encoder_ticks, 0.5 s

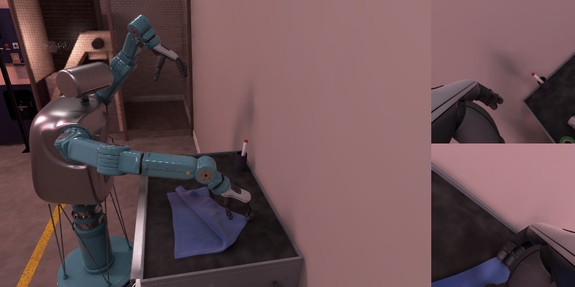R joints -58 126 52 52 109 -43 5, 656 -543 18, 4 0 -100, 98 -19 4, 41, tips 15 19 124, 21 74 125, 4 75 125. L joints 151 -16 -75 34 -92 107 -129, 467 -76 385, 0 0 -100, -100 0 0, 96, tips 15 12 123, 21 -106 124, 4 -106 125. Torso joints 242. Camera 434 -1268 662, 17 88 -44, 98 -18 1
1390,3476,2641,2643,3293,1557,2102,41,15,19,124,21,74,125,4,75,125,3764,1863,1200,2433,996,3266,585,96,15,12,123,21,-106,124,4,-106,125,242

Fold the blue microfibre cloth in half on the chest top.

1391,3470,2636,2656,3287,1563,2110,32,15,23,124,21,69,125,4,71,125,3764,1861,1199,2427,995,3265,582,96,15,12,123,21,-106,124,4,-106,125,242
